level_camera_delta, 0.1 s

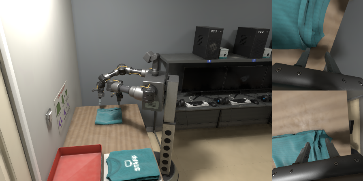R -390 927 1816, -9 98 -15, -15 14 98, 45. L -180 929 1840, -6 93 35, -14 -36 92, 46. Base. Camera 1025, 1 39 92, 100 -2 0

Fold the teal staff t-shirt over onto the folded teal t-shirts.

R505456469500500500505 L505456469489500498505 B500500500
